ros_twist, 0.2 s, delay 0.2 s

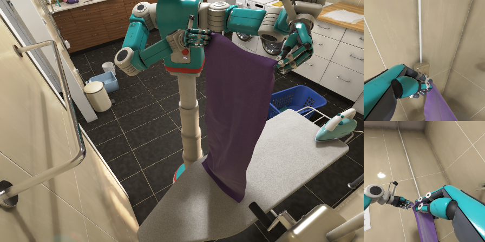R 284 157 1545, 22 97 8, 82 -22 53, 0, tips 9 27 83, 17 34 83, 3 31 84, -8 28 81, -17 30 72. L 443 317 1557, 48 -63 -61, -80 -61 0, 0, tips 10 -30 82, 14 -36 84, 2 -29 83, -8 -29 81, -18 -30 72. Camera 816 242 1771, -65 -24 -72, -25 96 -9

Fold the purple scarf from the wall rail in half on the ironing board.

right_twist: {linear: {x: 0.032, y: -0.035, z: 0.037}, angular: {x: 0.15, y: 0.01, z: -0.14}}
right_gripper: {position: 0.000}
right_thumb: {thumb_x: 0.000, thumb_y: 0.000, thumb_z: 0.000}
right_index: {index_x: 0.000, index_y: 0.000, index_z: 0.000}
right_middle: {middle_x: 0.000, middle_y: 0.000, middle_z: 0.000}
right_ring: {ring_x: 0.000, ring_y: 0.000, ring_z: 0.000}
right_little: {little_x: 0.000, little_y: 0.000, little_z: 0.000}
left_twist: {linear: {x: 0.035, y: -0.033, z: 0.042}, angular: {x: -0.06, y: -0.02, z: 0.07}}
left_gripper: {position: 0.000}
left_thumb: {thumb_x: 0.000, thumb_y: 0.000, thumb_z: 0.000}
left_index: {index_x: 0.000, index_y: 0.000, index_z: 0.000}
left_middle: {middle_x: 0.000, middle_y: 0.000, middle_z: 0.000}
left_ring: {ring_x: 0.000, ring_y: 0.000, ring_z: 0.000}
left_little: {little_x: 0.000, little_y: 0.000, little_z: 0.000}
